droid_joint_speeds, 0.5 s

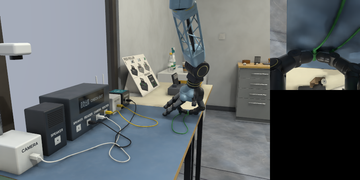R joints 9 68 -42 117 -53 -23 32, 459 -492 10, 7 -41 -91, 100 -1 8, 5, tips 0 -16 158, 30 116 164, 0 12 160, -30 113 167. Torso joints 604. Camera 603 678 382, 11 -97 -21, -99 -11 -1

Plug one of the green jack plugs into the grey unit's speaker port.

[0.01, -0.07, 0.00, 0.03, -0.05, 0.03, 0.00, 1.00, 0.000, 0.000, 0.000, 0.000, -0.014, 0.008, 0.000, 0.000, 0.000, 0.000, -0.020, 0.012, 0.000]
